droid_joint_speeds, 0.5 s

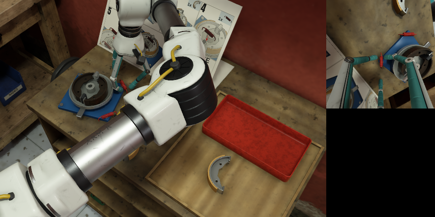R joints 109 30 -114 75 -66 78 105, 608 -91 23, -13 9 -99, -40 91 13, 67, tips 0 -18 199, 16 9 199, -72 42 200. Torso joints 255. Base. Camera 43 -523 858, 52 28 -81, 47 -88 0

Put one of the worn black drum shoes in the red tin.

[0.19, 0.00, 0.00, 0.03, 0.10, 0.13, 0.03, 0.66, 0.000, -0.004, 0.002, 0.000, 0.000, 0.000, 0.026, -0.016, 0.000, 0.001, 0.000, 0.000, 0.000]
